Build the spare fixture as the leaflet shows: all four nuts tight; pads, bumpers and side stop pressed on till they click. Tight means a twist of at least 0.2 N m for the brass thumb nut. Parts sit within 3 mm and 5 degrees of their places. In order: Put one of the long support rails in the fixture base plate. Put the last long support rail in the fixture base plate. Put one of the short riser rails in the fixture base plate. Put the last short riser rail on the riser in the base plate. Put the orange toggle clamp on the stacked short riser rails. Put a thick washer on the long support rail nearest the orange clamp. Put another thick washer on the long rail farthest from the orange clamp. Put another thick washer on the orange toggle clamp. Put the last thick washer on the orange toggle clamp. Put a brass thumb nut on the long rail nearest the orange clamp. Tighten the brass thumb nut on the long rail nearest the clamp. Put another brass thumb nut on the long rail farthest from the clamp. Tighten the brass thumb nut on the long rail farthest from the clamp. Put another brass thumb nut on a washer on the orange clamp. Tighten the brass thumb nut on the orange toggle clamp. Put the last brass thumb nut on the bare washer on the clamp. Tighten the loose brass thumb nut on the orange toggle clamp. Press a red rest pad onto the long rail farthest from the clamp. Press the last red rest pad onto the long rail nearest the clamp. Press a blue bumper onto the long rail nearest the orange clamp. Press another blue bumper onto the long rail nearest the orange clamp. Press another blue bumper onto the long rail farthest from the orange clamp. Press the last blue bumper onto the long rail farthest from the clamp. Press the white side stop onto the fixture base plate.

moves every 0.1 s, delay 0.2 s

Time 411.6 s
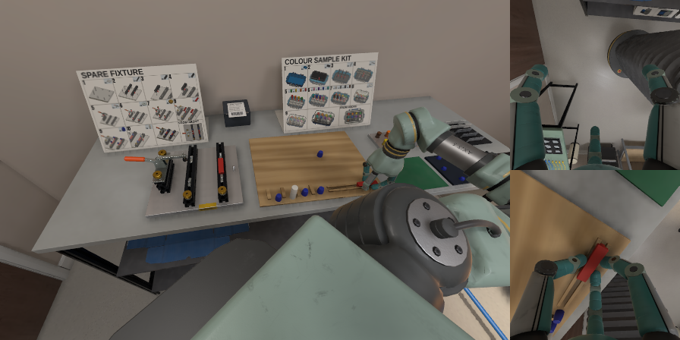C549 R599630349500600500513500401021t500477647i513509648m486509648e627570285 L393555226500600500573500568142t500582647i571459647m429459647e401492157 E457549

R500495500t500501500i494495499m501498499
R499490500i497496498m502497498
R499485500t500505498i495494495m506495496
R499481500t500509496i492492493m510493494
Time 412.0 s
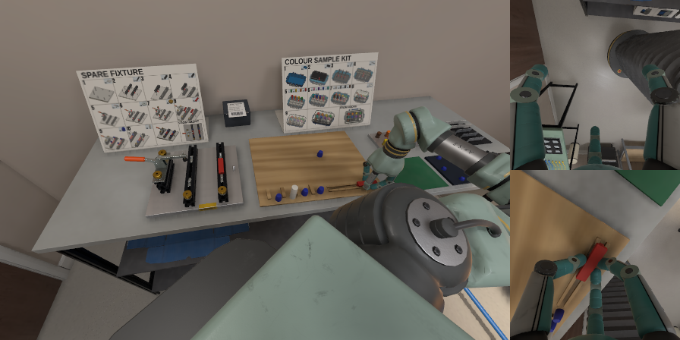C549 R599629349500600500513500401016t500476647i508508648m489508648e627570285 L393555226500600500573500568142t500582647i571459647m429459647e401492157 E457549

R500479499t500511496
R500482499m506495497
R500486498t500509496i494493496
R500492499
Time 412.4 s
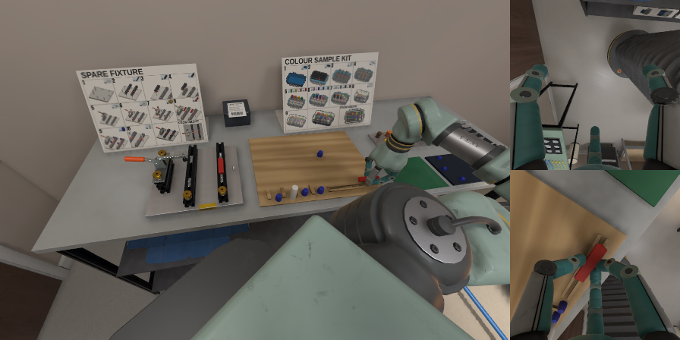C549 R599622349500600500514500401012t500476647i506506646m493506645e628565285 L393555226500600500573500568142t500582647i571459647m429459647e401492157 E457549

hold
R501498499
Ri494492496m504494497
hold
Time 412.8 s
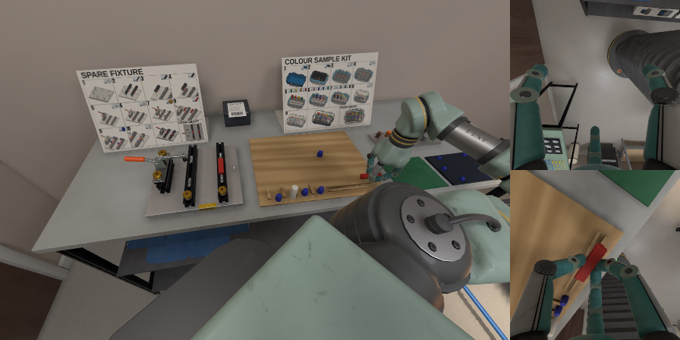C549 R599620349500600500514500401012t500476646i506506646m493506646e628564285 L393555226500600500573500568142t500582647i571459647m429459647e401492157 E457549

R499498499500501500500
R493493499500506500500e499505503
R484488500500511500500t500510496i495492496m504494497
R470486502501515500500
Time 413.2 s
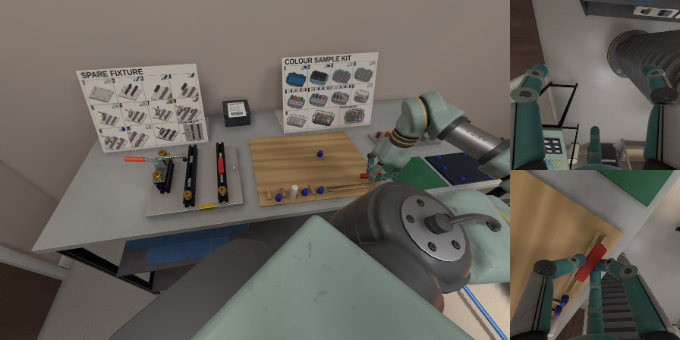C549 R599620349500600500513500401012t500476647i506505646m492505646e628564285 L392555226500600500573500568142t500582647i571459647m429459647e401492157 E457549

R457487503501517500500
R445490504501518500500
R438492504501519500500e485508545
R435494504501519500500i496491496m503494498e479508552
